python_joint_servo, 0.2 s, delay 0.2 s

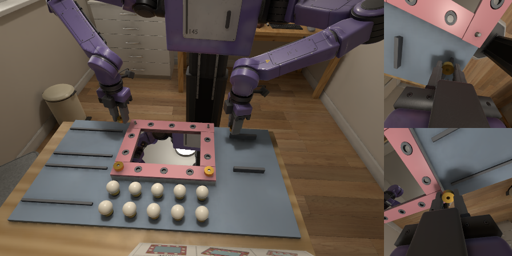R joints 131 61 28 124 -69 -70 80, 402 -286 907, 1 -1 -100, -15 -99 1, 28. L joints 102 41 60 123 -72 -79 30, 385 120 898, 1 1 -100, -96 -29 -1, 29. Torso joints 792. Base. Camera 920 18 1398, -71 -6 -70, -11 99 3
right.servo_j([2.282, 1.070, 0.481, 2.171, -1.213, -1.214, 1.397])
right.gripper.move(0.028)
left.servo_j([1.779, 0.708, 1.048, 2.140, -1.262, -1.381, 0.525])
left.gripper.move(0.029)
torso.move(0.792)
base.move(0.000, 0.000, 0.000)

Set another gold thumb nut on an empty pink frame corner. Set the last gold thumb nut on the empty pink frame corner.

right.servo_j([2.236, 1.007, 0.532, 2.249, -1.251, -1.186, 1.330])
right.gripper.move(0.020)
left.servo_j([1.817, 0.398, 1.071, 2.058, -1.184, -1.313, 1.213])
left.gripper.move(0.020)
torso.move(0.791)
